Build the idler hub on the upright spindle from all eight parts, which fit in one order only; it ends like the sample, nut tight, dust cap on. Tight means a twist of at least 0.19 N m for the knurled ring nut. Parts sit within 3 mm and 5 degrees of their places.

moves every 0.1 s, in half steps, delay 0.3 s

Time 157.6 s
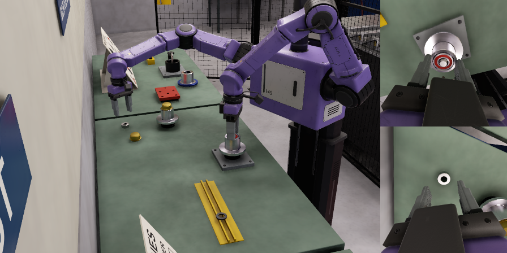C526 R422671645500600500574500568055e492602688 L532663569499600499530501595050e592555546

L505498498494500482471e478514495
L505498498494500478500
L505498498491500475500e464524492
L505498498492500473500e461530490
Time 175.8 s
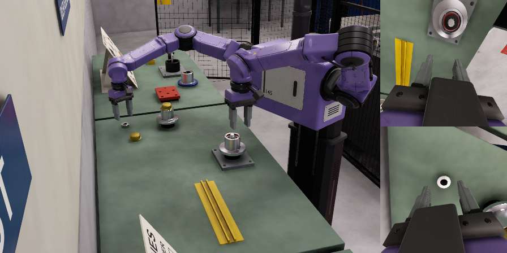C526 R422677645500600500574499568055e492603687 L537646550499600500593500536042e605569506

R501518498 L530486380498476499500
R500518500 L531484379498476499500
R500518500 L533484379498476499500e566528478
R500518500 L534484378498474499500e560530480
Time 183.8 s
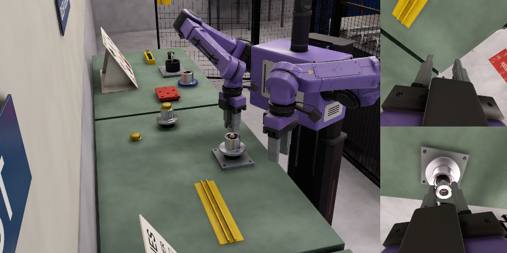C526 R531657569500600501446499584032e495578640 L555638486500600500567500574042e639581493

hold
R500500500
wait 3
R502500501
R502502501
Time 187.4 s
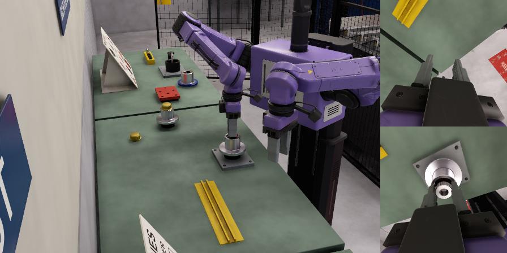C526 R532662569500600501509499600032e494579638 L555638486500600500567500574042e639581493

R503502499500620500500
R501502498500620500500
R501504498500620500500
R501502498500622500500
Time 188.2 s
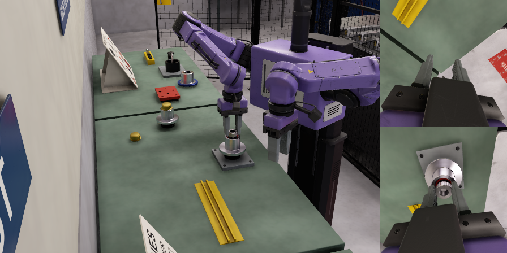C526 R532662569500600500599500514032e494579639 L555637486500600500567500574042e639581493

R499502497500620500500
R499502497500622500500
R499502497500622500500
R499504497500622500500
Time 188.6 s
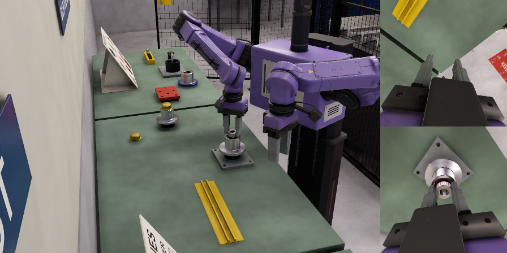C526 R532662569501600500586499450032e494579639 L555637486500600500567500574042e639581493

R499504497500620500500
R498502499500620500500
R498502499500620500500
R498502499500622500500
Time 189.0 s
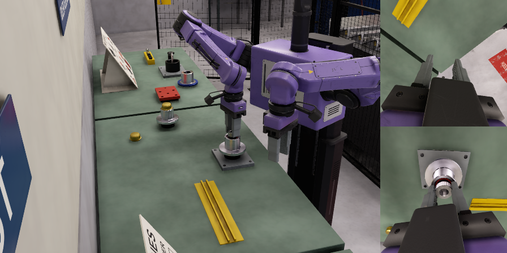C526 R532662569500600500536499407032e494579639 L555637486500600500567500574042e639581493

R498504499500622500500
R498504499500616500500
R498502499500606500500
R497502501500586500500
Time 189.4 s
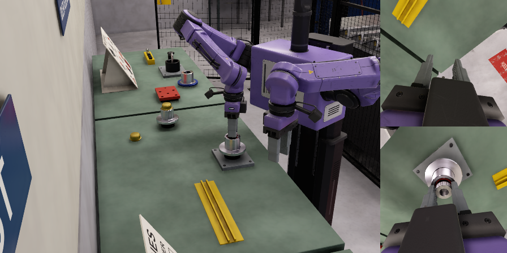C526 R532662569500600499470499405032e495578638 L555638486500600500567500574042e639581493

R497504501500564500500
R497504501500540500500
hold
hold
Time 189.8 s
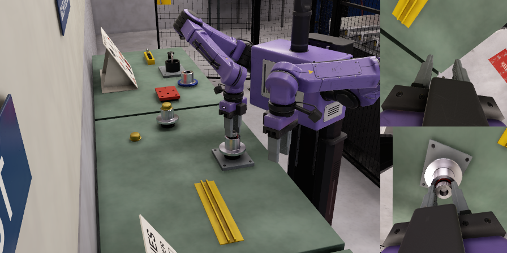C526 R532662568500600499424499435032e495578638 L555638486500600500567500574042e639581493

hold
hold
R500500500500500500514
R500500500500500500510
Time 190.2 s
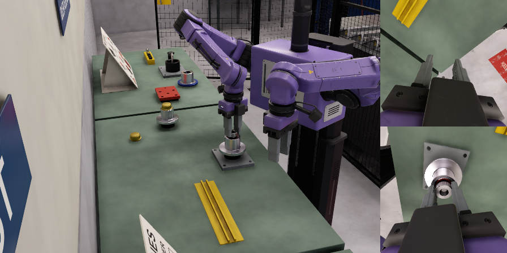C526 R532662568500600500417499445032e495578638 L555638486500600500567500574042e639581493

hold
hold
R500500500500498500500
R500500500500488500500
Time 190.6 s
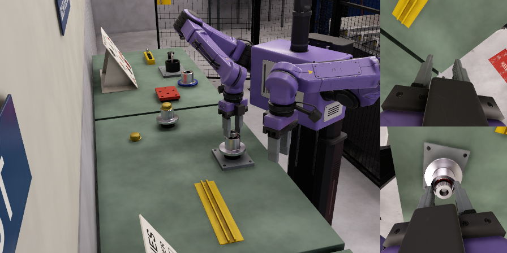C526 R532662568500600500416500445042e495578638 L555638486500600500567500574042e639581493

R499500502500474500500
R499500502500448500500
R499500502500420500500
R500500500500394500500
R500500500500376500500
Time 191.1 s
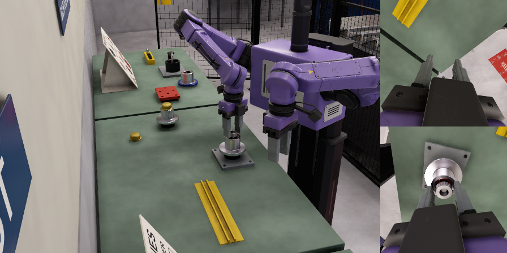C526 R532662568500600500420500440042e495578638 L555637486500600500567500574042e639581493

R500500500500366500500
R500500500500362500500
R500500500500360500500
R500500500500360500500
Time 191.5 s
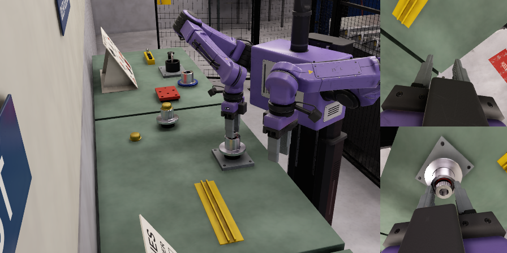C526 R532662569500600500460500408042e495579638 L555637486500600500567500574042e639581493

R500500500500360500500
R500500500500360500500
R500500500500360500500
R500500500500360500500
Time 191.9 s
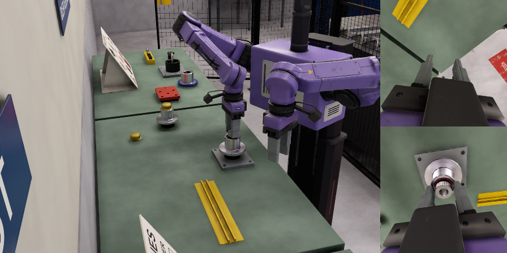C526 R532662569500600500536500407042e494580638 L555638486500600500567500574042e639581493

R500500500498362499500
R500500500498362499500
R500500500500360500500
R500500500500360500500
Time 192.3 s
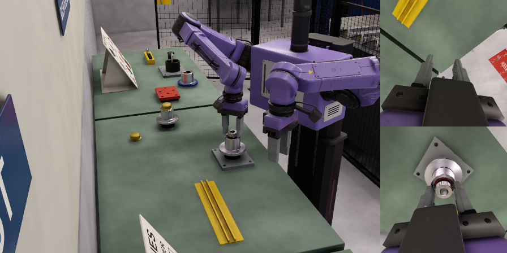C526 R532662569500600500591500459042e493580638 L555638486500600500567500574042e639581493

R500500500500360500500
R500500500500360500500
R499500502500360500500e503496499
R499500502500360500500
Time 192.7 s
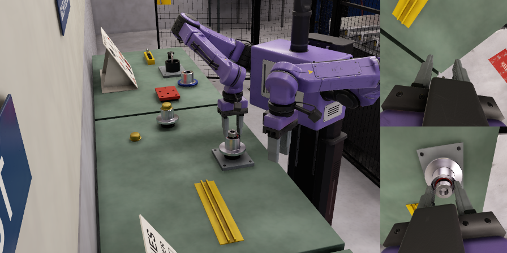C526 R532662569500600500593500536042e493581638 L555638486500600500567500574042e639581493

R499500502500360500500
R502500501500360500500
R500498500500360500500
R500500500500364500500
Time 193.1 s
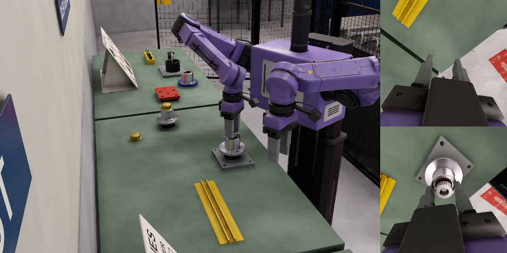C526 R532662569500600500541500591042e493581638 L555637486500600500567500574042e639581493

R500500500500372500500
R500500500500388500500
R500500500500414500500
R500500500500442500500
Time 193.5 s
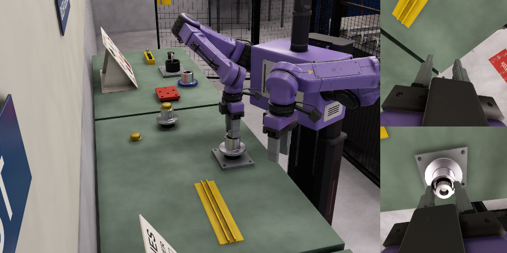C526 R532662569500600500465500594042e493581638 L555638486500600500567500574042e639581493

R500500500500468500500
hold
hold
hold
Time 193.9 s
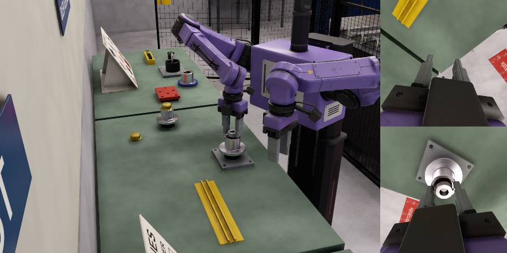C526 R532662569500600500422500562042e493581638 L555638486500600500567500574042e639581493

hold
R500500500500500500460
R500500500500500500460
R500500500500500500467
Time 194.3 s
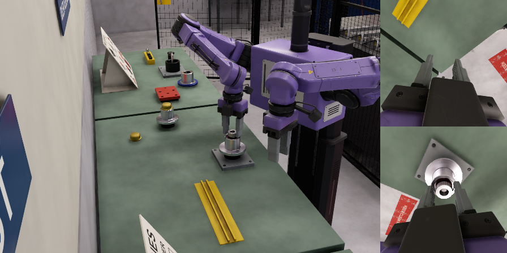C526 R532662569500600500418500557042e493581638 L555638486500600500567500574042e639581493

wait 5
R500500500500502500500
R500500500500510500500
R500502500500524500500
R500502500500546500500
R500504500500570500500
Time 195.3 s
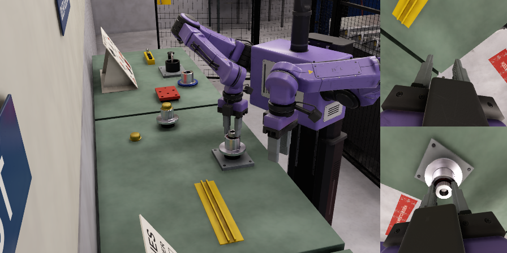C526 R532662569500600500418500557032e493581638 L555638486500600500567500574042e639581493

R500504500500592500500
R500504500500608500500
R500504500500616500500
R500502500500620500500
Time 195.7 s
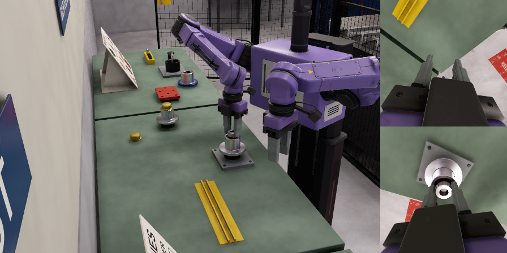C526 R532662569500600500432500573032e493581638 L555637486500600500567500574042e639581493

R500502500500622500500
R500502500500622500500
R500502500500622500500
R501504498500622500500
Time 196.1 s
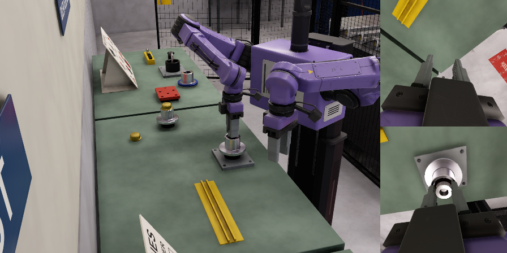C526 R532662569500600500487500599032e493582638 L555637486500600500567500574042e639581493

R501502498500622500500
R501502498500622500500
R501502498500622500500
R501502498500622500500
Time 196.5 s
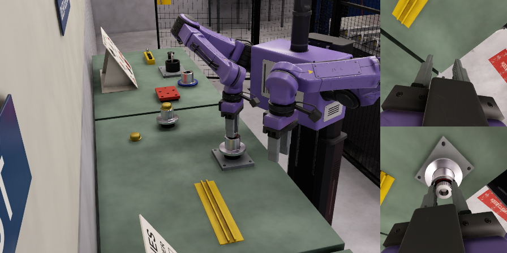C526 R532662569500600500552500585032e492582638 L555637486500600500567500574042e639581493

R501502498500622500500
R501502498500622500500
R501502498500622500500
R499502497500622500500
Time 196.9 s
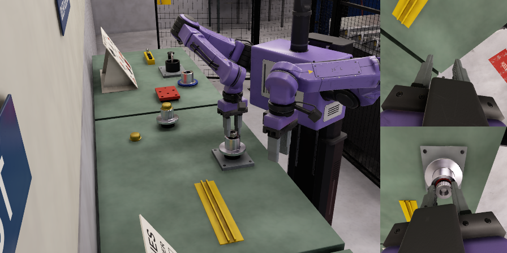C526 R532662569500600500594500533032e492582638 L555637486500600500567500574042e639581493

R499502497500622500500
R499502497500622500500
R499502497500622500500
R499502497500622500500
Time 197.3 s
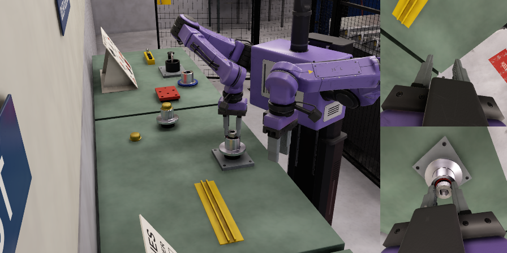C526 R532662569500600500594500467032e492582638 L555637486500600500567500574042e639581493

R498502499500620500500
R498502499500622500500
R498502499500622500500
R498502499500622500500
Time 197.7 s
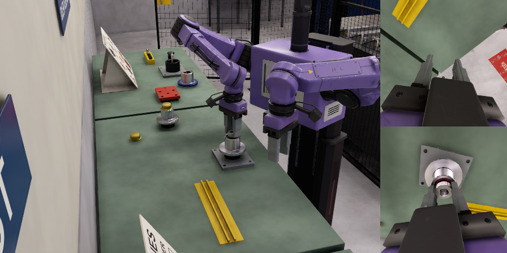C526 R532662569500600500552500415032e492583638 L555637486500600500567500574042e639581493

R498502499500622500500
R498502499500620500500
R498504499500612500500
R498502499500598500500
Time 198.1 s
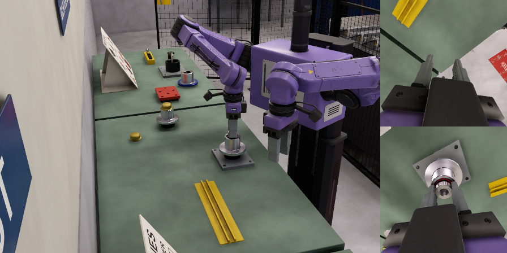C526 R532662569500600500487500401032e492583638 L555637486500600500567500574042e639581493

R498502499500576500500
R498504499500552500500
R498504499500530500500
hold
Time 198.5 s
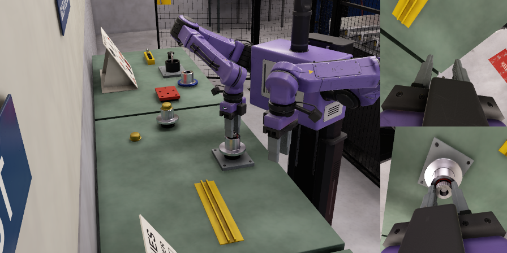C526 R532662569500600500431500427032e492583638 L555637486500600500567500574042e639581493

hold
hold
hold
R498500499500500500514
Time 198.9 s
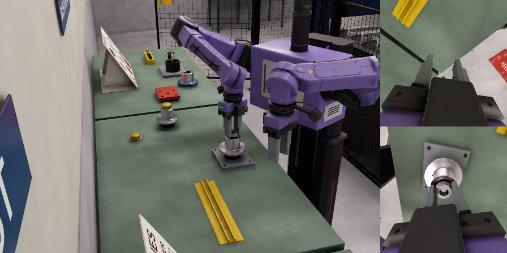C526 R532662569500600500416500445032e492583638 L555637486500600500567500574042e639581493

R498500499500500500510
hold
hold
R502498501500498500500
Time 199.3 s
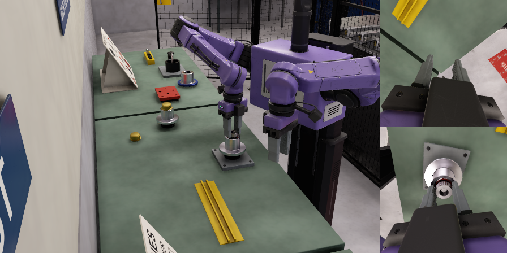C526 R532662569500600500416500446046e492584638 L555637486500600500567500574042e639581493

R502498501500488500500
R500500500500472500500
R500500500500446500500
R499500502500418500500
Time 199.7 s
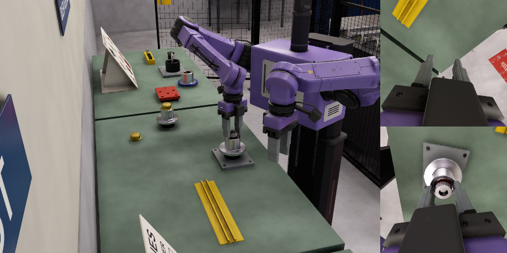C526 R532662568500600500416500445042e492583638 L555637486500600500567500574042e639581493

R499500502500394500500
R500500500500376500500
R500500500500366500500
R500500500500362500500
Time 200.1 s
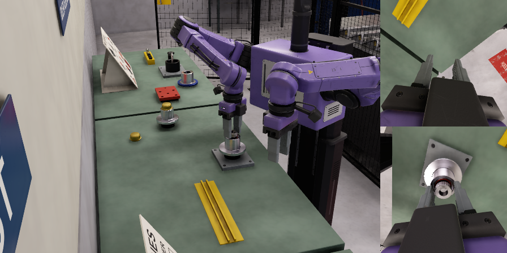C526 R532662568500600500432500426042e492583638 L555638486500600500567500574042e639581493

R500500500500360500500
R500500500500360500500
R500500500498360499500
R500500500498360499500
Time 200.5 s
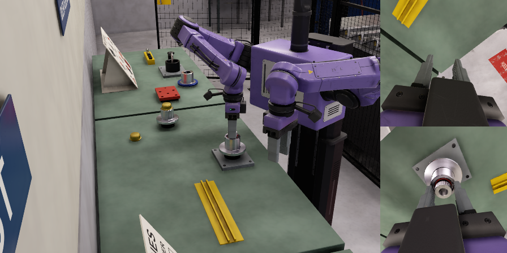C526 R532662568500600500497500400042e492583638 L555638486500600500567500574042e639581493

R500500500498360499500
R502500501500360500500
R500500500500362500500
R500498500500362500500
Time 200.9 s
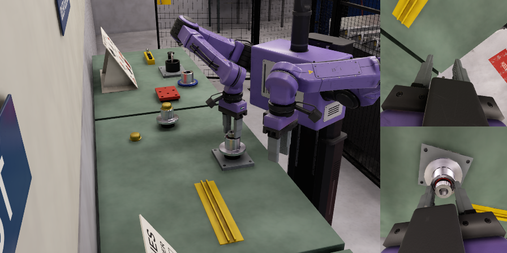C526 R532662569501600500569500428042e492583639 L555638486500600500567500574042e639581493

R500498500500360500500
R500500500500360500500
R499500502500360500500
R499500502500360500500
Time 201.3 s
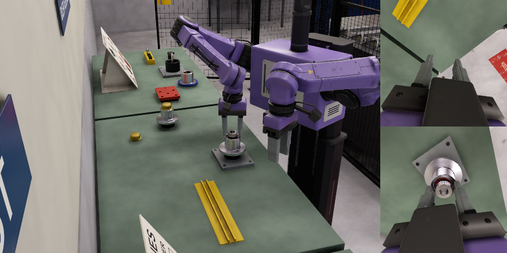C526 R532662569501600500600499497042e492583638 L555638486500600500567500574042e639581493

R500500500500360500500
R500500500500360500500
R500500500500360500500
R500500500500360500500
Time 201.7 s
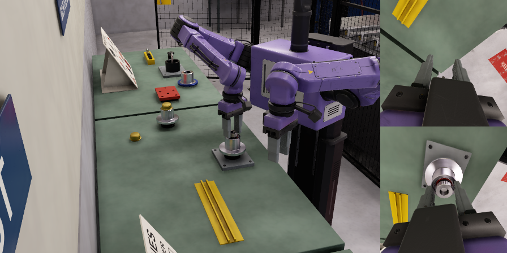C526 R532662569500600501573499569042e492583638 L555638486500600500567500574042e639581493

R500500500500360500500
R500500500500364500500
R499500502500372500500
R499500502500388500500
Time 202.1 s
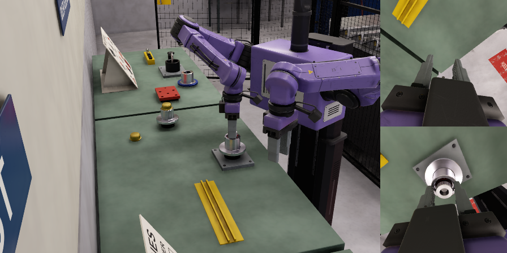C526 R532662569500600500503500600042e492583638 L555638486500600500567500574042e639581493

R500500500500414500500
R500500500500442500500
R500500500500468500500
hold
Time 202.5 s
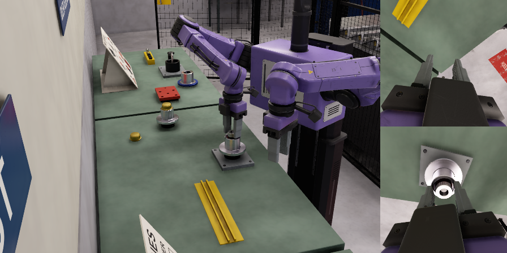C526 R532662569499600500435500576042e492583638 L555638486500600500567500574042e639581493

hold
hold
hold
R500498500500500500460
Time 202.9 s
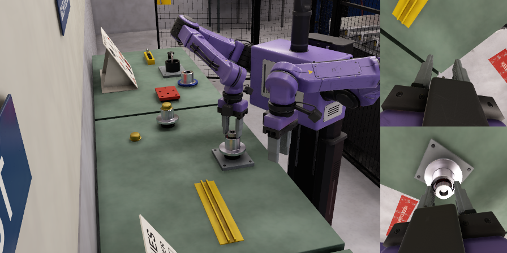C526 R532662569499600500418500557042e492583638 L555638486500600500567500574042e639581493

R500498500500500500460
R500498500500500500468
hold
hold
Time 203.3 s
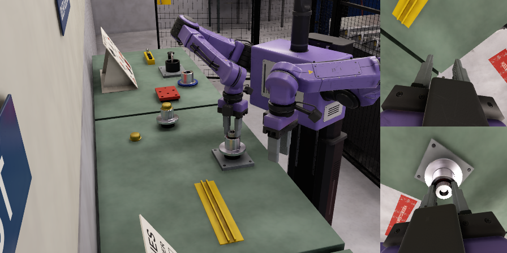C526 R532662569499600500418500557032e492583638 L555638486500600500567500574042e639581493

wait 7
R500498500500502500500
R500498500500510500500
R500500500500524500500
R500502500500546500500
R500502500500570500500
R500504500500592500500
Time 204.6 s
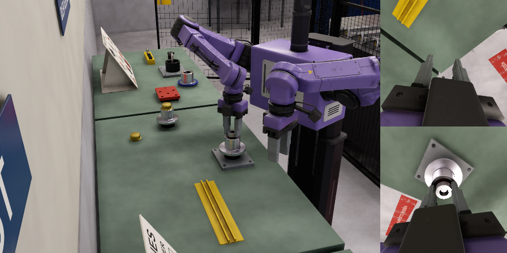C526 R532662569500600500419500558032e492583638 L555638486500600500567500574042e639581493

R500504500500608500500
R500504500500616500500
R500504500500620500500
R500504500500620500500
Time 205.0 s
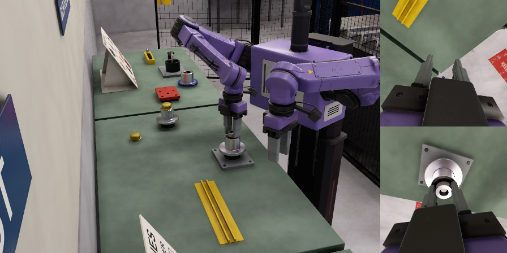C526 R532662569499600500442500582032e492583638 L555637486500600500567500574042e639581493

R500504500500620500500
R501502498500622500500
R501504498500622500500
R501502498500622500500
